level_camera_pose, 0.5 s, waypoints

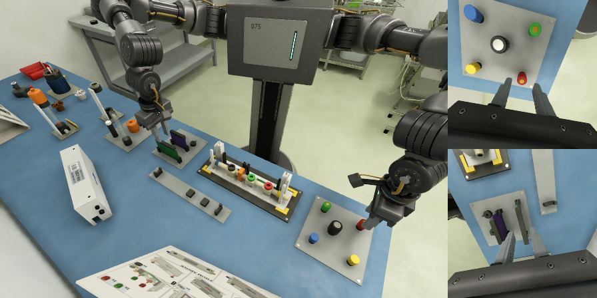R -236 503 543, 0 100 0, -56 0 -83, 30. L 364 554 252, 0 100 0, 56 0 83, 42. Base. Camera 623, -3 73 68, 100 4 0
R441626386500600500444500417030 L591639313500600500556500583042 B500500500

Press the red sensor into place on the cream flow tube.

L591648313
